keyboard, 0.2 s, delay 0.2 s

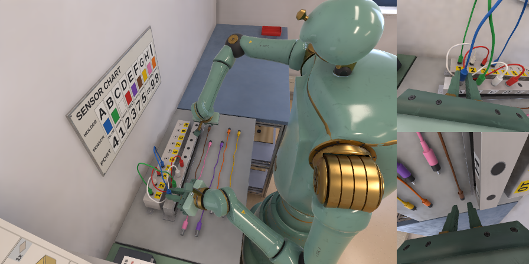R 14 781 816, 12 84 52, -97 -1 24, 21. L -129 739 418, -83 42 37, 41 0 91, 14. Base. Camera 836, -3 72 70, 100 5 0

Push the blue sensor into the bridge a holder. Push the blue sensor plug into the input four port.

R> z10 L> d1 f4 x14
